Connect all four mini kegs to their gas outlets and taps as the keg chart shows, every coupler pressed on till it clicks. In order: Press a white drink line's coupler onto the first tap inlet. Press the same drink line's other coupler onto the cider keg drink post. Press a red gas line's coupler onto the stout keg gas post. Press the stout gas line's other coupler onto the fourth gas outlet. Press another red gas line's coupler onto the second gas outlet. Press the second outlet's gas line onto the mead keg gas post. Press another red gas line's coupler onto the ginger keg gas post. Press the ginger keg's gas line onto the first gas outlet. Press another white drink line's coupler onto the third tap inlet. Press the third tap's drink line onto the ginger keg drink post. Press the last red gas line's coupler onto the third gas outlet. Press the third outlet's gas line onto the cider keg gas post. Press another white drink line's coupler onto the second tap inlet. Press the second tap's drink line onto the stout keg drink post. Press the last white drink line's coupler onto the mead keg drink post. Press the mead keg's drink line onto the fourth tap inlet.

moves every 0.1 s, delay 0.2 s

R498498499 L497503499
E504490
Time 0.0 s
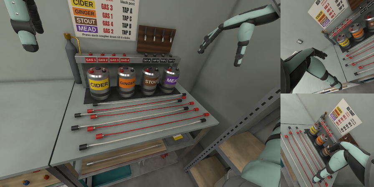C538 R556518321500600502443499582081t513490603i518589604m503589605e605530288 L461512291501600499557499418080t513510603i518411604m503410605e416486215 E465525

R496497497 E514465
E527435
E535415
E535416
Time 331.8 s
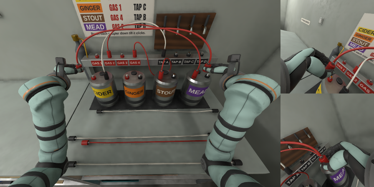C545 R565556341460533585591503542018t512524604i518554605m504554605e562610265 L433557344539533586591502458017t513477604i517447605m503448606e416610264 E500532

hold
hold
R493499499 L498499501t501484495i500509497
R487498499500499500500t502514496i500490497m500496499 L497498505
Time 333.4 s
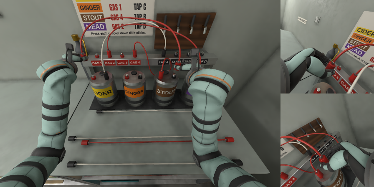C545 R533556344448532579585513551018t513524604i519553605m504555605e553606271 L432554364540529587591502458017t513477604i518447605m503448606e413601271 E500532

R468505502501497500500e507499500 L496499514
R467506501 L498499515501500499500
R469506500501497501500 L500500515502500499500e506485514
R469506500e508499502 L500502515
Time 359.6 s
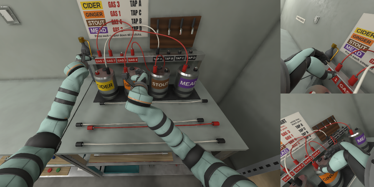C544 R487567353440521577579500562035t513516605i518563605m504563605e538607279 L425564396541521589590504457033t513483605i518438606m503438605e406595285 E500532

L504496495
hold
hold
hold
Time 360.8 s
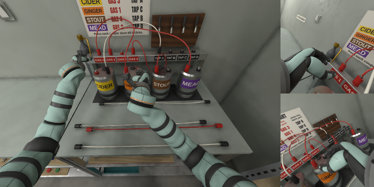C544 R489568348439527574577497564030t513519604i518561605m504561605e540608275 L423563386541521589590504457033t513483605i518438606m503438605e404599277 E500532

R509502487496496492500i500501500e529507495 L490500470500500500500
R510502487496496492500e533503499 L491501470
R511502488496496492500e536501500 L493501471498502503500
R511502489496496492500 L494501471495504506500
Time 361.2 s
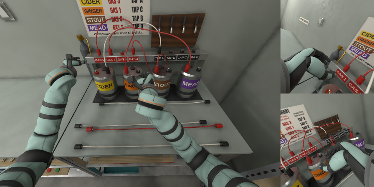C544 R495568342439539569572491569029t513519604i518560605m504560605e544609274 L419561373541521589590505458033t513483605i518438606m503438605e399604269 E500532

R511503490496497492500 L494503471494505508500
R512503490495497492500e528505494 L494505471494505508500
R513503491495496492500 L495505471493505508500
R513505491496496491500 L496505472493506508500e500498504
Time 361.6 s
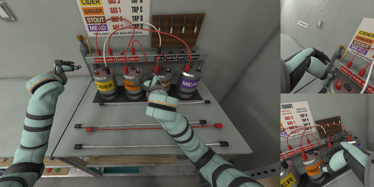C544 R501569337441550563567487573030t513518604i518560605m504560605e548609274 L418562359543533584587511451033t513483605i518438606m503438605e393607262 E500532

R513505491496496491500 L497506474493506508500
R512504492496496492500 L496506475493505509500
R514505494496497492500 L495506478493505508500
R516507495495497492500 L495507480493506508500
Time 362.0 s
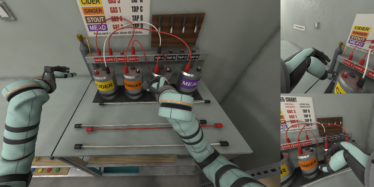C544 R508571332444561556560482578030t513518604i518560605m504560605e551609274 L417563347544546577581517443032t513483605i518438606m503438605e387607256 E500532

R518507495495497492500 L495508484493506508500
R519507495496497492500e535504489 L495507487494505508500
R520508496496496492500 L495509490493505508500
R521509497495496492500 L495510492493506508500
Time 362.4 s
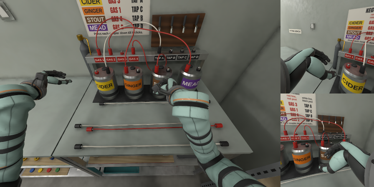C544 R517574330450571550553480582030t513518604i518560605m504560605e556610272 L416565339543559569573522436033t513483605i518438606m503438605e383605252 E500532

R521509497495496492500 L494511492493506508500
R521510497495496492500 L493513492493505508500
R522510497496497492500 L493514493493505507500
R523510498496497492500 L494515494493506507500
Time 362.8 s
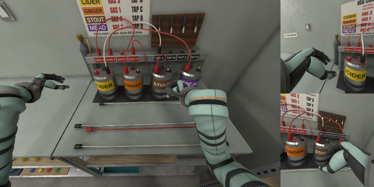C544 R527578328456580541545480587030t513518604i518560605m504560605e564610270 L414568334539570559565525428033t513483605i518438606m503438605e379603249 E500532

R523511497495496492500 L495516495493506508500
R523512496495496492500 L495516495494505508500
R523513497496497491500 L495517494494505508500
R522513498496497491500 L496519494493506508500
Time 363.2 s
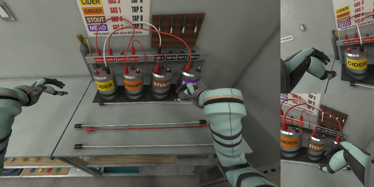C544 R539583327464587534537480591030t513518604i518560605m504560605e574610266 L412574331534580549556525421033t513483605i518438606m503438605e376601246 E500532

R521513499495496492500 L496521495493506507500
R521513500495496492500 L495522495493505507500
R520513499496496492500 L495522495493505508500
R520512497496497492500 L495522495493506508500
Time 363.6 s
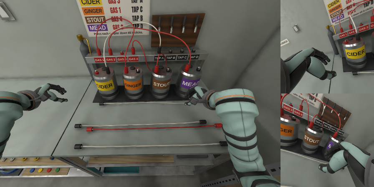C544 R551589327474593527529481594030t513518604i518560605m504560605e584609261 L411581329526588539546524415033t513483605i518438606m503438605e373600242 E500532

R520514498495497492500 L495522495494506508500
R519515499495496492500 L496521496494506507500
R517515499496496491500 L497522497493505507500
R516515499496496491500 L497522497493505508500
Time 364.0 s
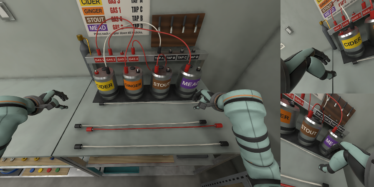C544 R562595326484597521522483596030t513518604i518560605m504560605e590608255 L409590326517594529536521409033t513483605i518438606m503438605e371600239 E500532

R513515499496496492500 L497522496493506508500
R512514499496497492500 L497522496494506507500
R511514498496497492500 L497523497494505507500
R509514498496496492500 L497524498493505508500
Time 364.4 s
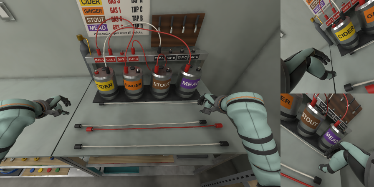C544 R570602326496599515514486598030t513518604i518560605m504560605e594608250 L409598324506598519526517405033t513483605i518438606m503438605e370598237 E500532

R508515498495496492500 L497523498493505508500
R507516498495496492500 L497523498494505507500
R506517498496496492500 L496523499494505507500
R506519498496497491500 L496523499493505508500
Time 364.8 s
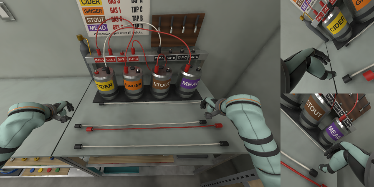C544 R576609325507599509507491599030t513518604i518560605m504560605e596608247 L408607323494599510517511402033t513483605i518438606m503438605e369597237 E500532

R505519498496497492500 L498525499493505508500
R504519498496496492500 L499526499494505507500
R502518498496496493500 L498524499495505506500
R501516498496497494500 L498521499495504506500
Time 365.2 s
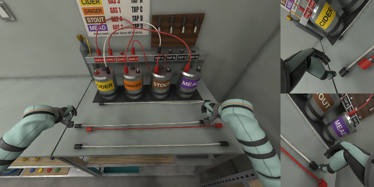C544 R580617324520598504500496600030t513518604i518560605m504560605e597608244 L407616323482598502508503400033t513483605i518438606m503438605e369597239 E500532

R499512499497498496500 L497516499496502504500
R498508499499499497500 L497512499498501502500
hold
hold
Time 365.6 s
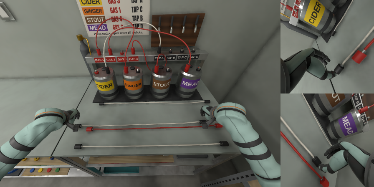C544 R582622324527596502497499600030t513518604i518560605m504560605e596609242 L407622323475597498504499400033t513483605i518438606m503438605e370597239 E500532

R497500499499500500500 L498504499499500499500
hold
R497501499
hold
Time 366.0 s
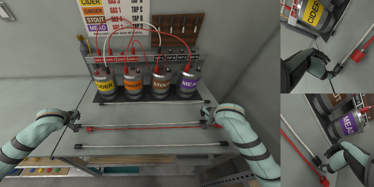C544 R582623324527596501497499600030t513518604i518560605m504560605e596609242 L407622323475597497503498400033t513483605i518438606m503438605e370597240 E500532

hold
hold
L497505500
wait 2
L498504499
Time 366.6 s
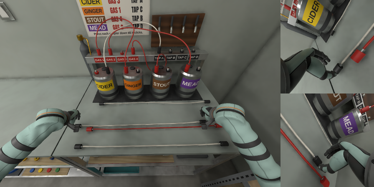C544 R582623324527596501497499600030t513518604i518560605m504560605e596609242 L407623323475597497503498400033t513483605i518438606m503438605e370597240 E500532

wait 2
R497502500t500502500 L497506499
R497505501t500507499i500497500m500498500 L497508498
R497508502t500502500i500500501m499500500 L497511498
R498510502t500507499i500496500m500497500 L497514498
R497511501t500498500i500499500m500499500 L497515498
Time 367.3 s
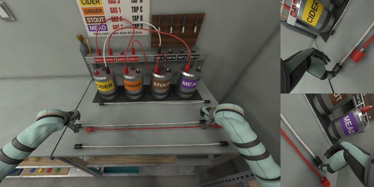C544 R582624324527596501497499600025t513522604i518559605m504559605e596610242 L407624323475597497503498400033t513483605i518438606m503438605e370598239 E500532

R497512500 L497516498500500500500
R497511500i500501500 L497515499
R497509500 L497513499
R497507499t500499501 L498511500
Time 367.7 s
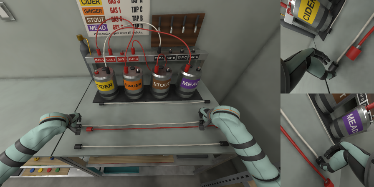C544 R582629325527596501497500600024t513521604i518558605m504558605e595611241 L407629322474597498503498400033t513483605i518438606m503438605e370599237 E500532

R497505499 L499508500
hold
hold
hold
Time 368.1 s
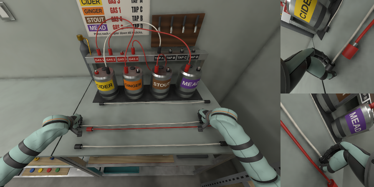C544 R582631325527596501497500600027t513519605i518558605m504558605e595611240 L407632322474597498503499400032t513483605i518438605m503438605e371600237 E500532

R497501498t500505500i500497500m500498500 L498504501t499496500i500503500m500503500
Rt500507500i500495500m500495500 Lt499494500i500506500m500505500
Ri500495500 L499503500t500494500
Rt500501499i500495500m500498500 Lt500494500i500506500m500505500
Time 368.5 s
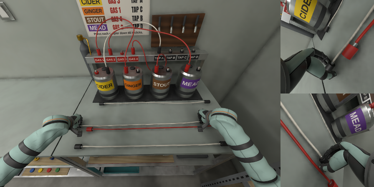C544 R582631325527596501497499600023t513521605i518557605m504557605e595611240 L407632323474597498503499400029t513482605i518440605m503440605e371600237 E500532

Rt500507498i500497499m500499499 Lt500495500i500506500m500505500
Rt501514496i500493498m500497499 L497504500t500500499i500502500m500505500
Rt502519494i500491496m500495498 Lt500496499i500503499m500501500
Rt502518494i499490496 Lt501488497i499506498m501501499
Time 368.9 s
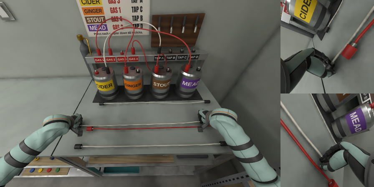C544 R581631325527596501497499600020t513523605i518554606m504555605e595611240 L407632323474597498503499400019t513477605i518445606m503445605e371600237 E500532

Lt501482495i499510497m501503498
Lt501482495i499511497m500504498
Lm500506498
Li500512496
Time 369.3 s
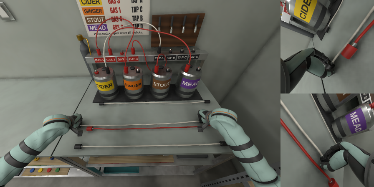C544 R581631325527596501497499600018t513525604i517555605m504555605e595611240 L407632323474597498503498400017t513475604i518446606m504445605e371600237 E500532

hold
hold
hold
R496495499500500501500 L500498499500499499500
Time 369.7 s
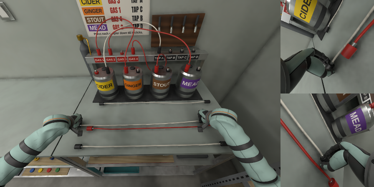C544 R581631325527596501497499600017t513525604i517555605m504555605e595611240 L407632323474597498503499400017t513475605i518446605m503445605e371600237 E500532

R496488499500501502500t501515495i500490497 L502492499500499498500t502485495i499510497m500505498
R495482498500501503500 L505486499501498497500
R495477498501501504500t501515496e508494496 L507482499502497496500i499509497
R496475499502502505500i500491498 L508479500502497495500
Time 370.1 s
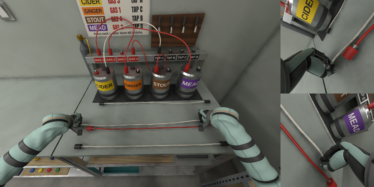C544 R581628325525597502498499600018t513525604i517555605m504555605e595611241 L408628323476597498505499400017t512475605i518446605m503445605e371600238 E500532

R496475499502503506500 L507479500502496494500t502486496
R496478500502504507500 L507481502504495492500
R497479502503504508500 L507483505504494491500
R497481503503504509500 L506485505504494491500
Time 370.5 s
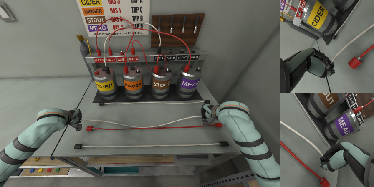C544 R580617325516599505502495600018t513525605i517555605m504555605e596609244 L413617323483599502510503401017t513475604i518446605m503445605e373601241 E500532

R497482503503504509500 L507485504505494491500
R497482504504504509500 L507486505505494491500
R498482504504504509500 L506488506504494491500
R498484504503505509500 L506489506504494491500
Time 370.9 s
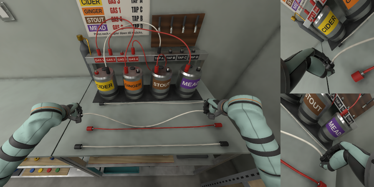C544 R580609327503599510509490599018t513525605i517555605m504555605e597607246 L417609326496600509520509402017t513475605i518446605m503445605e376602245 E500532

R498485504503505509500 L506489505505494491500
R497485504504504509500 L506489506505494491500
R496485505504504509500 L506489508505495491500
R495485506503504509500 L506490508505495491500
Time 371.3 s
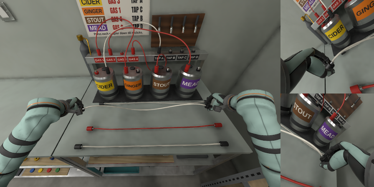C544 R580601329490598516518486597018t513525605i517555605m504555605e597606248 L422601328508598516530513406017t513475605i518446605m503445605e379603249 E500532

R495485506503504509500e498503497 L506490508504494491500
R496486505504504509500 L505491507504494492500
R497487505504504509500 L505491507505494492500
R497487505504504509500 L505490506505494491500
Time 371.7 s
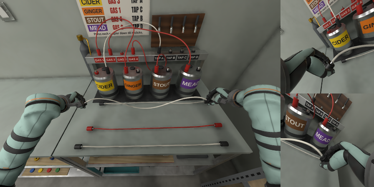C544 R578595332478595523527484595018t513525605i517555605m504555605e595606251 L426595332518595525540516410017t513475605i518446605m503445605e383605253 E500532

R496487505504504509500 L506490506505494491500
R497486505503504509500 L505491506505494491500
R497486505503504509500 L504491506505495491500
R497486505504504509500 L504492505505495491500
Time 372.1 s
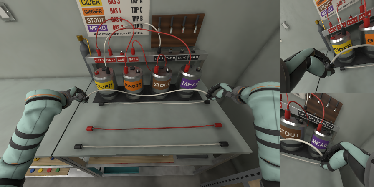C544 R578589335466589530535482592018t513525605i517555605m504555605e594606253 L430589335527590535551517416017t513475605i518446605m503445605e387606257 E500532

R497485504504504509500 L505492505505494491500
R496485504504505509500e498504499 L505491506505494491500
R496485504504505509500 L505491507505494491500
R496486504503504509500t501514496i500490497m500496499 L505493506505494491500
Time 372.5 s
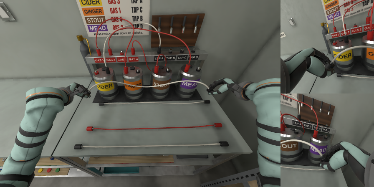C544 R577582338456582538544482588018t513525605i517555605m504555605e593606255 L434583338535582544560517422017t513475605i518446605m503445605e391607260 E500532

R496485504503504508500 L505492505505495492500
R497486504504504508500 L504491505505495492500
R497486504504504509500 L504491506505494491500
R497486505504504509500e495503499 L505491506505494491500
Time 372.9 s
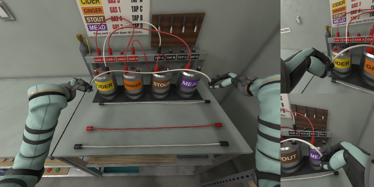C544 R577575340449573546552484584018t513525605i518555605m503555605e591605258 L437577340541574554568515428017t513475605i518446605m503445605e397608264 E500532

R497486505504504509500 L505492505505494491500
R496486505503504509500 L505493505505494491500
R496486505503504509500 L505493506505495492500
R496487506504504509500 L505493506505495492500e531494522
